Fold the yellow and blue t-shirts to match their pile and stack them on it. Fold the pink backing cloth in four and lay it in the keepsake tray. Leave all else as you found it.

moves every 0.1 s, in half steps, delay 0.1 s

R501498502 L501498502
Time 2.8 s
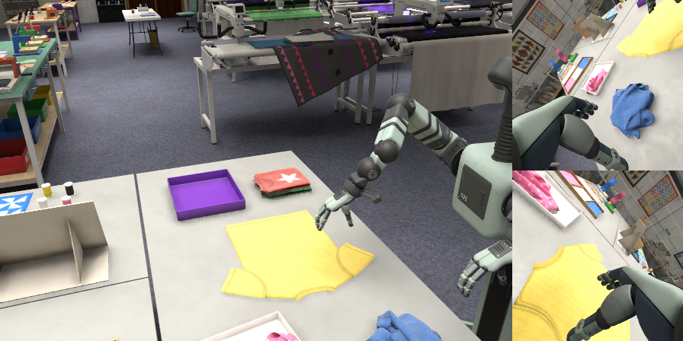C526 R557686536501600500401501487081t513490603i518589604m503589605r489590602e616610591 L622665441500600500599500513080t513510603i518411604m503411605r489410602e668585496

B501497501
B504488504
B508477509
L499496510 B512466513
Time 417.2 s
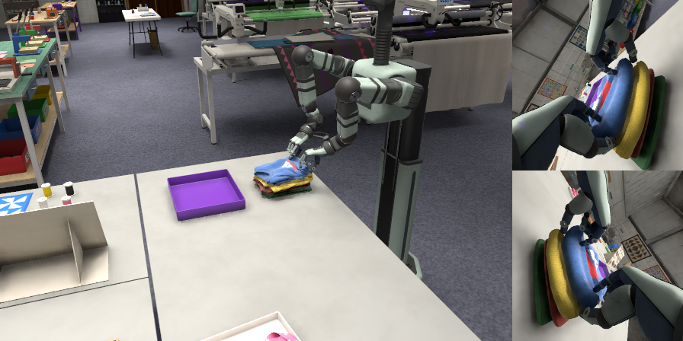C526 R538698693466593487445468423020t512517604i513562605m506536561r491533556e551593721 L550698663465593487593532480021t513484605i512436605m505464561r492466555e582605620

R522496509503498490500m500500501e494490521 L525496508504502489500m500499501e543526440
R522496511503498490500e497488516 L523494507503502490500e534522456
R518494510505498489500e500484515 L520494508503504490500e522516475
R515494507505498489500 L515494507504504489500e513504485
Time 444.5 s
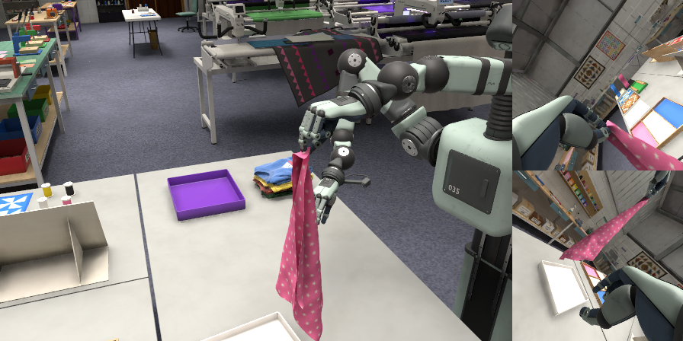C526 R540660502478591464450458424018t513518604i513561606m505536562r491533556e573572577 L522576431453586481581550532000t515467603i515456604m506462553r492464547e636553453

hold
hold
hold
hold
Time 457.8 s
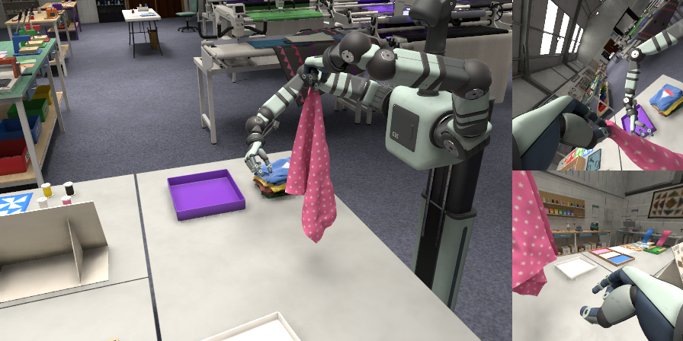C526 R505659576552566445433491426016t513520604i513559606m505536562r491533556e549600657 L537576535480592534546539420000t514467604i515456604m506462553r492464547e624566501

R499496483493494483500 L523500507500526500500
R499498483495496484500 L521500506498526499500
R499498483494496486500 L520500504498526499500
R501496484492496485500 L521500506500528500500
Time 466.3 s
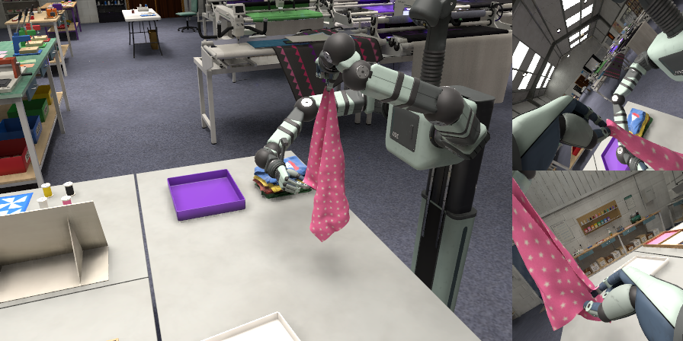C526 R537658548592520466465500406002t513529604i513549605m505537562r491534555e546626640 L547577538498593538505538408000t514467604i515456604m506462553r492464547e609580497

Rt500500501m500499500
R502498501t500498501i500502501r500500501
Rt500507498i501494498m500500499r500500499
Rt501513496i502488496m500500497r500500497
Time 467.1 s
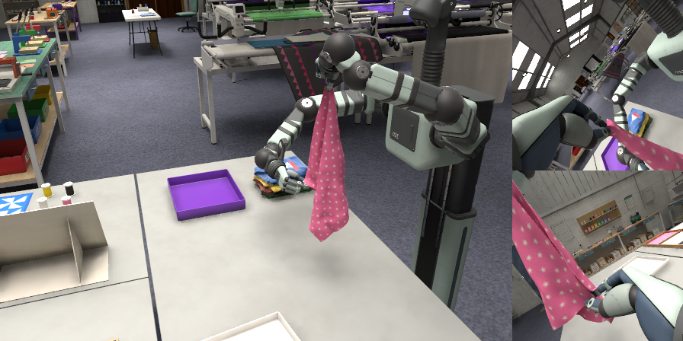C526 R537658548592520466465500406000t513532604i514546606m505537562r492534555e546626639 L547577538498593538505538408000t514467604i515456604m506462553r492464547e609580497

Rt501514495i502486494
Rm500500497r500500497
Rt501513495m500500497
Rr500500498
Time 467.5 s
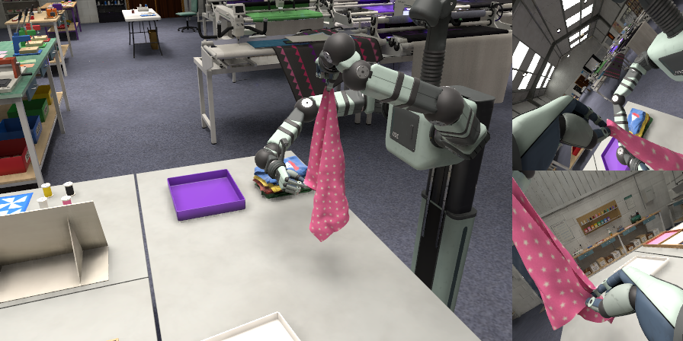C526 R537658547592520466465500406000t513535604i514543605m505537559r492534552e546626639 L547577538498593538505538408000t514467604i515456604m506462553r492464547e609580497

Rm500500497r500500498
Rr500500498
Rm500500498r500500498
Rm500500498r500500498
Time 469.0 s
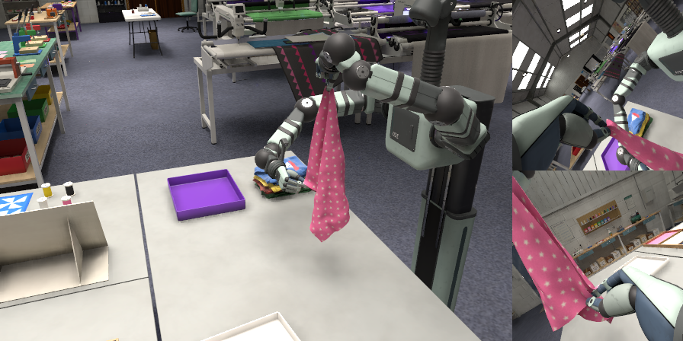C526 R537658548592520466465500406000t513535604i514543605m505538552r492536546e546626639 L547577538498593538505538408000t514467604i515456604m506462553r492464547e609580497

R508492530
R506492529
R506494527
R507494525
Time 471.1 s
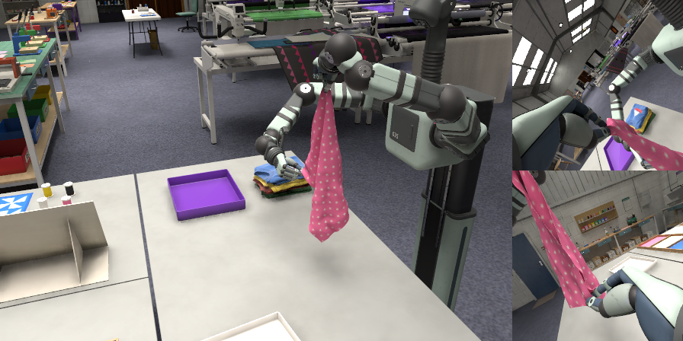C526 R535654562588529463461500408000t513535604i514543605m505538552r492536546e546615652 L545577536494593536511537408000t514467604i515456604m506462553r492464547e611578498

R472480531508508521500 L486508490499482504500
R472482529508508521500 L485508489499482504500
R473482527506508521500 L484508491499482504500
R475482528506506521500 L486508491499482504500
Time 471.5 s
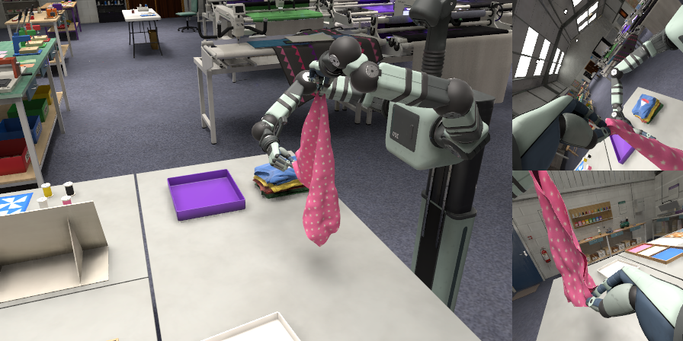C526 R528651568580544460456498410000t513535604i514543605m505538552r492536546e548605656 L541579533487593535523537410000t514467604i515456604m506462553r492464547e614575498

R475482528508506521500 L486510490499482504500e501490509
R473484527508508521500 L485512489497482503500e501490511
R473484525506508521500 L485512489497482503500
R476484524506508521500 L485512489499482504500
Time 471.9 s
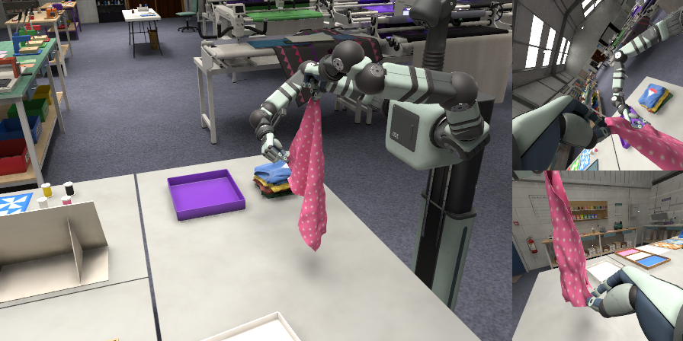C526 R521648574570558458451496413000t513535604i514543605m505538552r492536546e550597659 L536582531481593531534536413000t514467604i515456604m506462553r492464547e617572499

R478482523508508521500 L485512489499482504500
R479480521508508521500 L485514489499482504500
R479480521506508521500 L486514490499482504500
R477482522506508521500 L485514487499482504500
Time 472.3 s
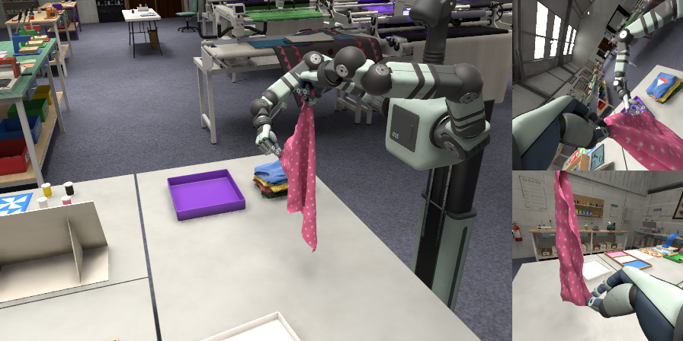C526 R515644579557571458447492416000t513535604i514543605m505538552r492536546e554589660 L532585528474593527545537419000t514467604i515456604m506462553r492464547e620568502

R477482520508508521500 L485516489496482505500
R480482517506506521500 L486514491497484503500
R488486511505504512500 L494508494499490502500
hold
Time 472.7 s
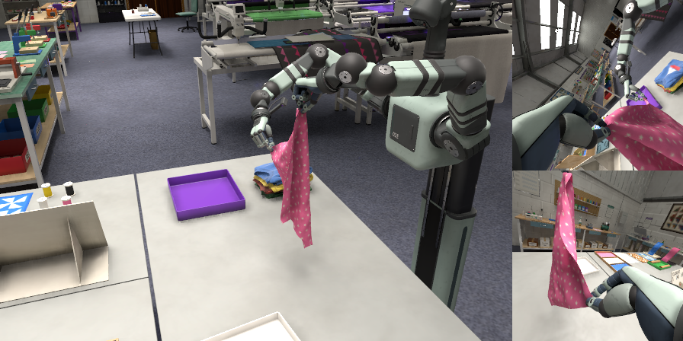C526 R510641583543580459444488418000t513535604i514543605m505538552r492536546e558582661 L528588525469592522554537424000t514467604i515456604m506462553r492464547e622564505

hold
R502500501
hold
hold
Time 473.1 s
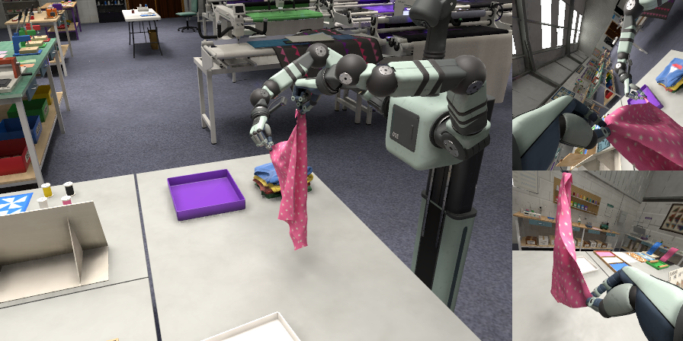C526 R509641583543581459444488418000t513535604i514543605m505538552r492536546e558581660 L528588525468592522554537424000t514467604i515456604m506462553r492464547e623564505

hold
hold
hold
hold
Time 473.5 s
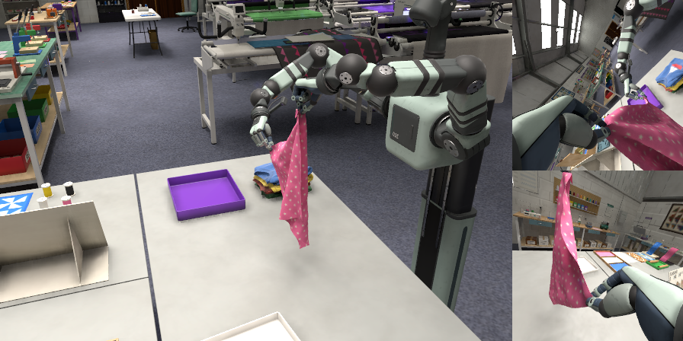C526 R509641583543581459444488418000t513535604i514543605m505538552r492536546e558581660 L528588525468592522554537424000t514467604i515456604m506462553r492464547e623564505

hold
hold
hold
hold
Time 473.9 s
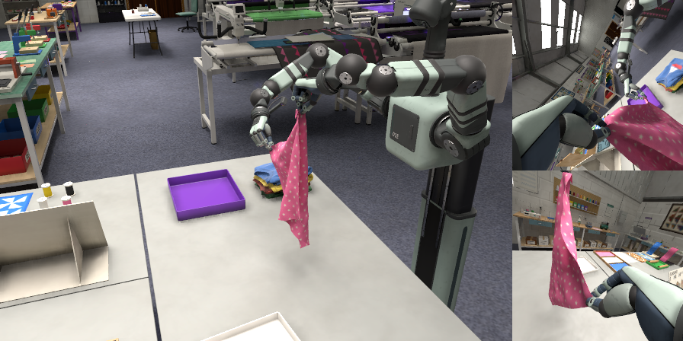C526 R509641583543581459444488418000t513535604i514543605m505538552r492536546e558581660 L528588525468592522554537424000t514467604i515456604m506462553r492464547e623564505

hold
hold
hold
hold
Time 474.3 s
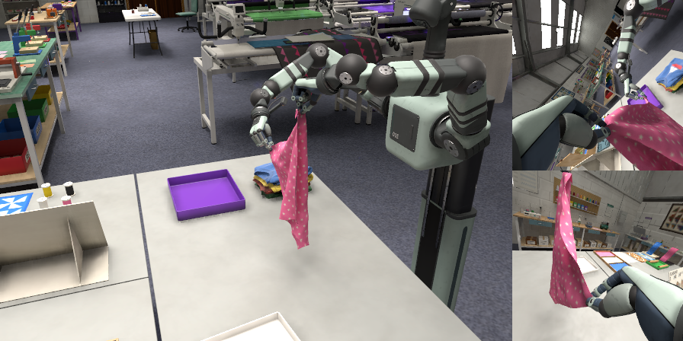C526 R509641583543581459444488418000t513535604i514543605m505538552r492536546e558581660 L528588525468592522554537424000t514467604i515456604m506462553r492464547e623564505

hold
hold
hold
hold
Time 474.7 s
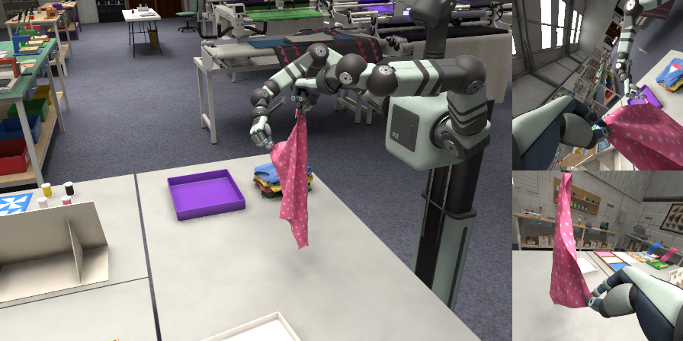C526 R509641583543581459444488418000t513535604i514543605m505538552r492536546e558581660 L528588525468592522554537424000t514467604i515456604m506462553r492464547e623564505

hold
R489488509503504511500 L493508496499490502500
R476476518506508523500 L482518490499482504500
R472470523508510528500 L480520490498478506500
R474470523508510528500 L481522488496478505500
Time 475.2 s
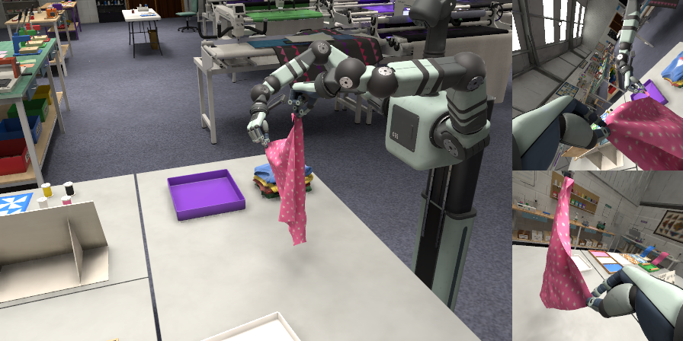C526 R505638585532586460442484420000t513535604i514543605m505538552r492536546e560578660 L525591523465592519560538429000t514467604i515456604m506462553r492464547e623562507

R473472519509510526500 L481524486497478503500
R473472515509510526500 L481524488499476504500
R474472511509510526500 L479524485499476504500
R477472506509510526500 L479524485498478506500
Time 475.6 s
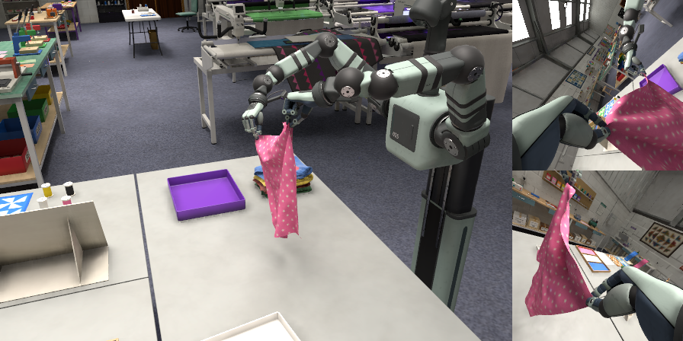C526 R498632589511593464440478423000t513535604i514543605m505538552r492536546e565572659 L520596520460591511570538440000t514467604i515456604m506462553r492464547e624559512

R479472500509510526500 L479524487496478505500
R480472498509510526500 L481524488497478503500
R478474497509510526500 L481524488499478504500
R479472494509510526500 L479524485498478506500
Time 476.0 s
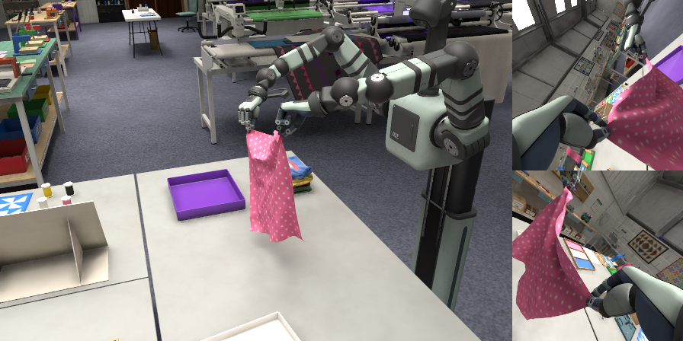C526 R492626590491595470439471426000t513535604i514543605m505538552r492536546e570566655 L515602517456590503578540452000t514467604i515456604m506462553r492464547e622558516

R478474495509510526500 L479528487498480506500
R480474498507510525500 L479528487499480504500
R482472497507510525500 L479528487497478503500
R483472495509510526500 L481528488497478503500
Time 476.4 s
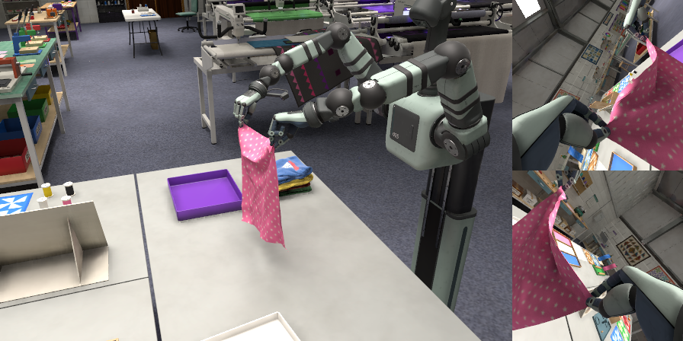C526 R486620589471593477440464429000t513535604i514543605m505538552r492536546e573562650 L510608513453588494584542465000t514467603i515456604m506462553r492464547e619558519

R483474495509510526500 L480528490498478506500
R483476495508508523500 L482526490498480506500
R490484497504506514500 L489516495499488502500
R498494499 Lt500489496
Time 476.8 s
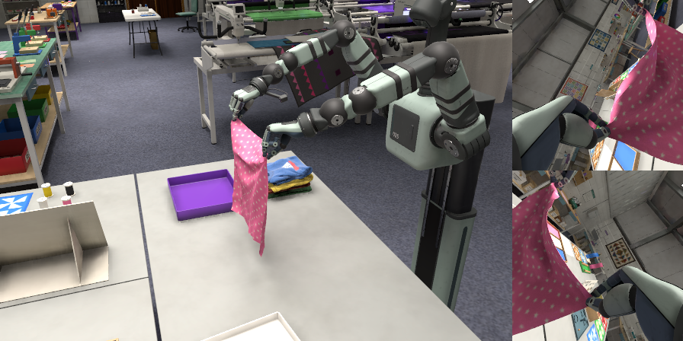C526 R481615588454587485443457430000t513535604i514543605m505538552r492536546e577560644 L505614510452587486587544477000t514466603i515456604m506462553r492464547e614559524

hold
hold
hold
hold
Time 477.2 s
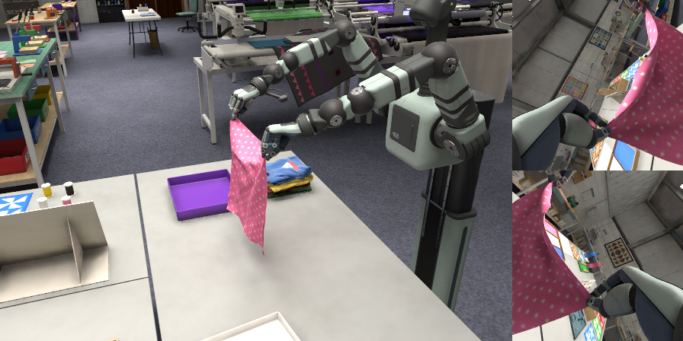C526 R481614588453587485442457431000t513535604i514543605m505538552r492536546e577559643 L505614510452587486587544477000t514467604i515455604m506462553r492464547e614559524

hold
hold
hold
hold
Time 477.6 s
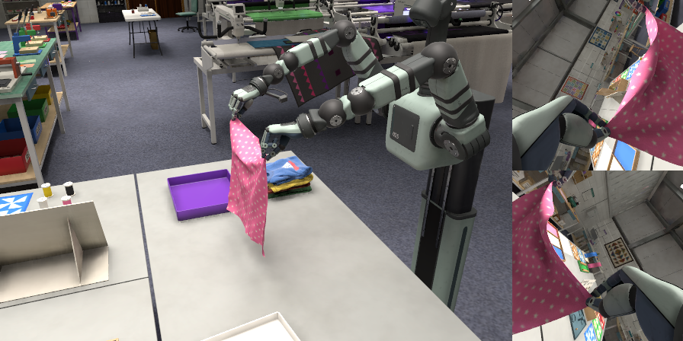C526 R481614588453587485442457431000t513535604i514543605m505538552r492536546e577559643 L505614510452587486587544477000t514467604i515456604m506462553r492464547e614559524

Li501510496
hold
R502498501
Lt501487495
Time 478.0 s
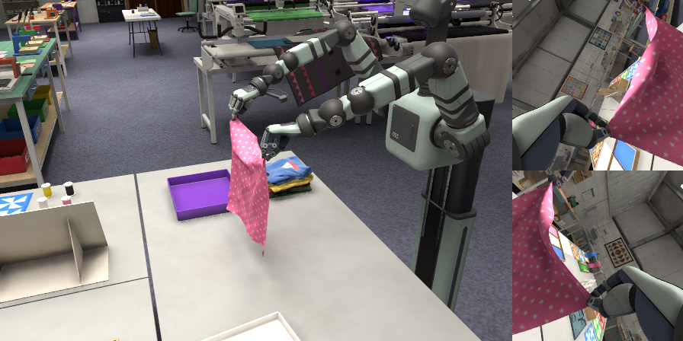C526 R481614588453587485442457431000t513535604i514543605m505538552r492536546e577560643 L505614510453587486587544477000t513467604i515456604m506462553r492464547e613559524

hold
hold
hold
hold
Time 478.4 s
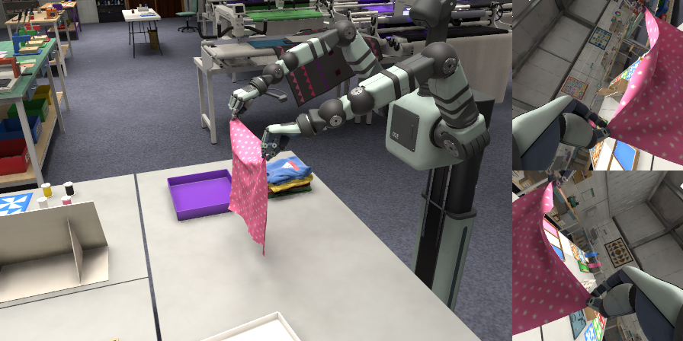C526 R481614588453587485442457431000t513535604i514543605m505538552r492536546e577559643 L505614510452587486587544477000t513467604i515456604m506462553r492464547e613559524

hold
Lt501487495i501511495
hold
hold
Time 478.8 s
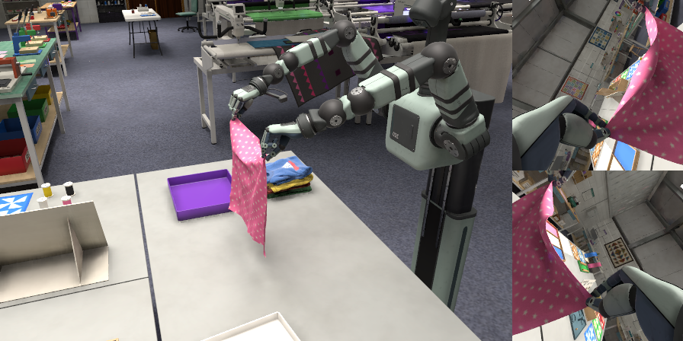C526 R481614588453587485442457431000t513535604i514543605m505538552r492536546e577559643 L505614510452587486587544477000t513467604i515456604m506462553r492464547e614559524

hold
hold
hold
Li502510496
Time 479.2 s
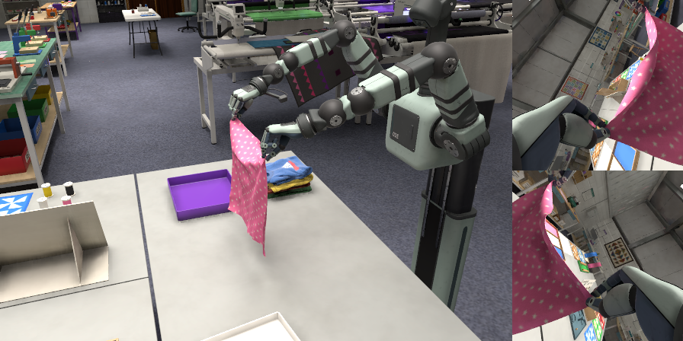C526 R481614588453587485442457431000t513535604i514543605m505538552r492536546e577559643 L505614510452587486587544477000t513467604i514456604m506462553r492464547e614559524

hold
hold
hold
hold
hold
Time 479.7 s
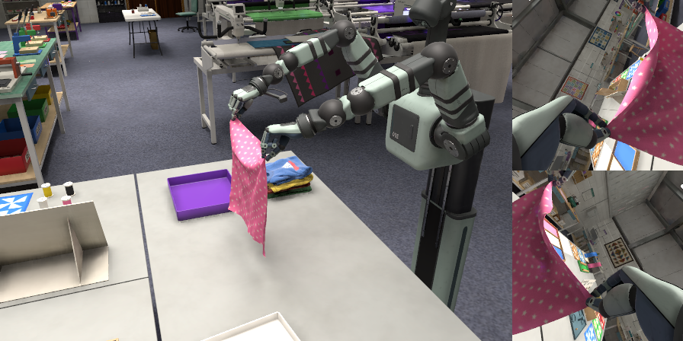C526 R481614588453587485442457431000t513535604i514543605m505538552r492536546e577560643 L505614510452587486587544477000t513467604i515456604m506462553r492464547e613559524

hold
hold
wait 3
Le499506483
Le506510460
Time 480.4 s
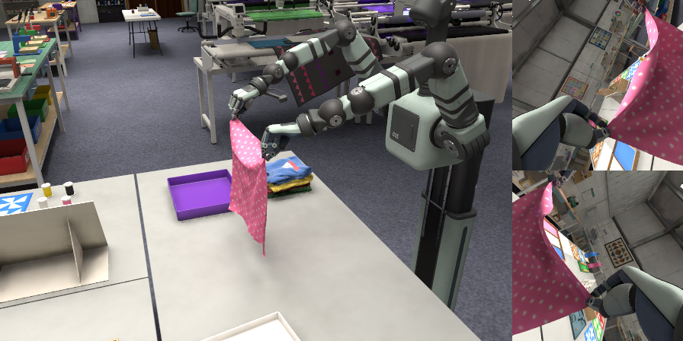C526 R481614588453587485442457431000t513535604i514543605m505538552r492536546e577559643 L505614510452587486587544477000t513467604i515456604m506462553r492464547e614559524

Le509516449
L502500499e508520446
Le506524447
Le505526449
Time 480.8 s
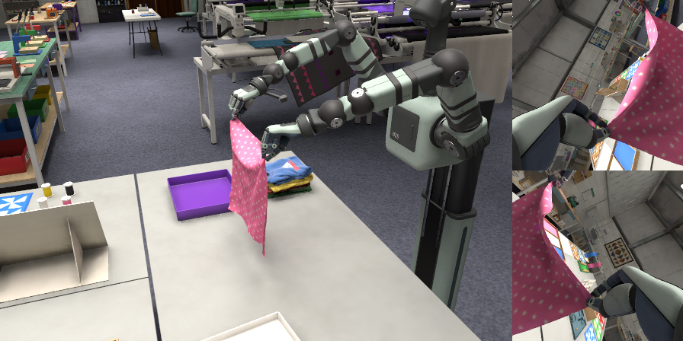C526 R481614588453587485442457431000t513535604i514543605m505538552r492536546e577559643 L505614510452587486587544477000t513467604i515456604m506462553r492464547e616561514

Le502530453
Le499532454
Le496536457
Le495536461
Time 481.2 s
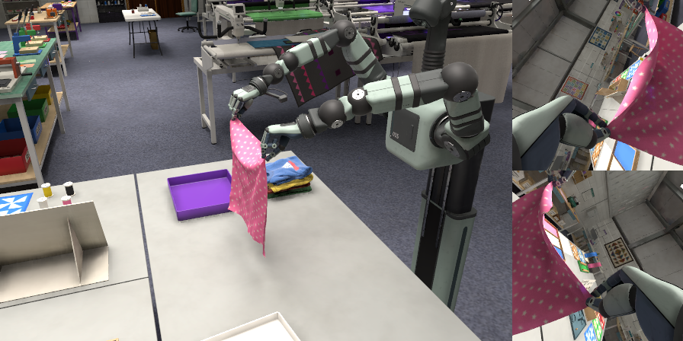C526 R481614588453587485442457431000t513535604i514543605m505538552r492536546e577559643 L505614510452587486587544477000t513467604i515456604m506462553r492464547e618567503

Le492538464
Le491540468
L503498503e488542471
R505498504 L505498504e489540474
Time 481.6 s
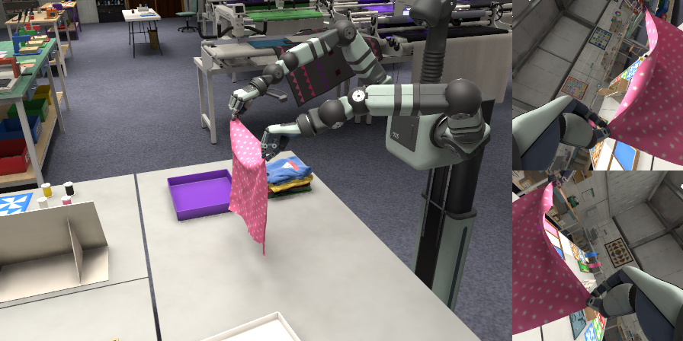C526 R481615588453587485442457431000t513535604i514543605m505538552r492536546e577559643 L505614510452587486587544477000t514467604i515456604m506462553r492464547e618575495

R522502509501500496500 L523502507501500496500e502522480
R545508516502500492500 L545506512502500492500e517504486
R557508519503502490500 L556504515503500490500e524496489
R558506522504502489500e530482503 L558504516504500489500
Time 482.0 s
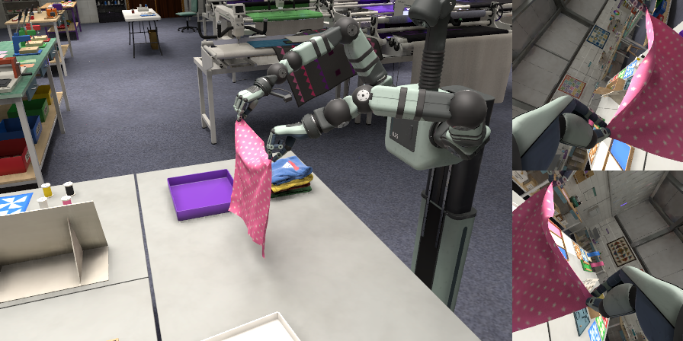C526 R487616590456589487440460430000t513535604i514543605m505538552r492536546e580557644 L511616512456589487589541478000t514467604i515456604m506462553r492464547e620580490

R552508520504502489500 L554506514504500489500
R549512517502502488500 L550510513502500488500
R547512517502500488500 L550510515502500488500
R549510519504500489500 L551510518504500489500
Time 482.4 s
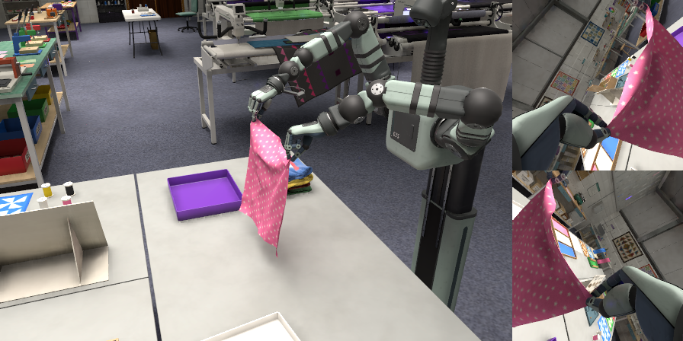C526 R498618593464593489436467430000t513535604i514543605m505538552r492536546e588553646 L523617514464592489592534479000t514467604i515456604m506462553r492464547e626579488

R550508520504502489500 L551510518504500489500
R551506518504502489500 L552508516504500489500
R550508515504502489500 L550510513504500489500
R548512515502502488500e508502550 L548510513504500489500
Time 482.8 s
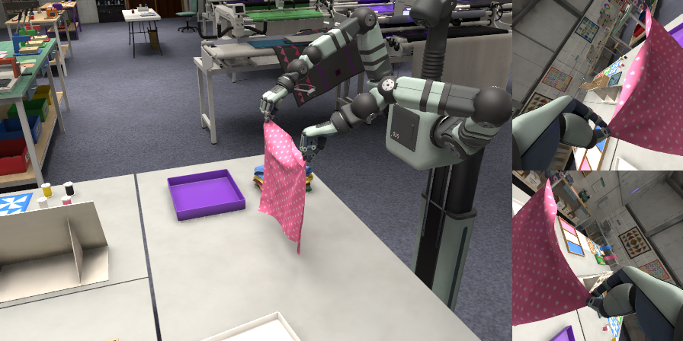C526 R509620597472596492433474430000t513535604i514543605m505538552r492536546e594550649 L534620518471595491594527480000t514467604i515456604m506462553r492464547e631578486

R548512515502500488500e483522604 L548510515504500489500e514510490
R549510519503498490500e477532608 L549510519501502490500e514512488
R550508522504496493500e482532586 L550510522501502490500
R555510519505496491500e487532571 L555510519503502490500
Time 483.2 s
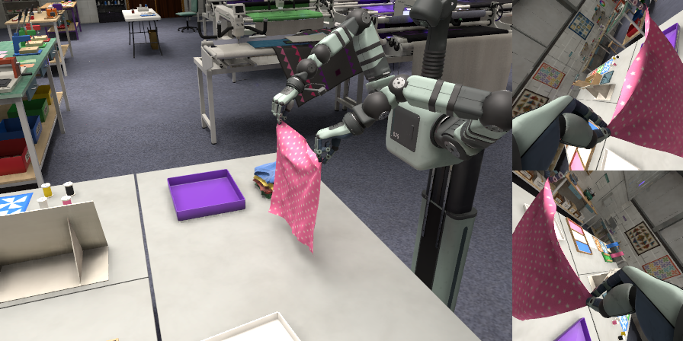C526 R520623601479598493432481430000t513535604i514543605m505538552r492536546e594553666 L544623521479598493596519479000t514467604i515456604m506462553r492464547e636579484

R558510516503498490500e488532561 L558510516503502490500
R556508515503498490500e490532553 L558510516503504490500
R554508516505498491500e490530545 L556510515503504490500
R552510516505498491500e493528536 L552512516503502490500i501511495
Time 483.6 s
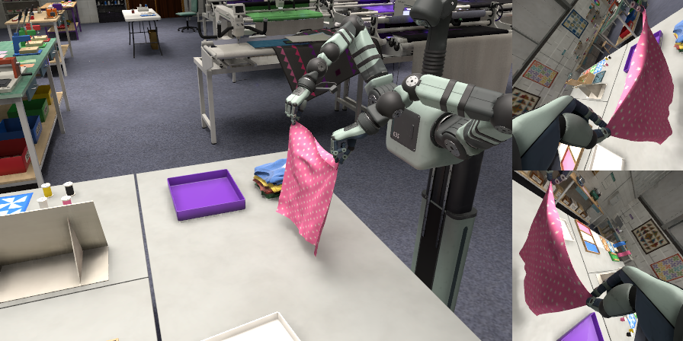C526 R532626604486599495432487428000t512536604i514543605m505538552r492536546e592560681 L557625525486599496597513478000t514468604i515456604m506462553r492464547e642580482

R548512515503498490500e496522528 L545512516501502490500
R544512513504496489500e495518522 L541512515501504490500
R536512511504496489500e492518519 L536512511504504489500
R531512509503498490500e487520515 L531514509504502489500
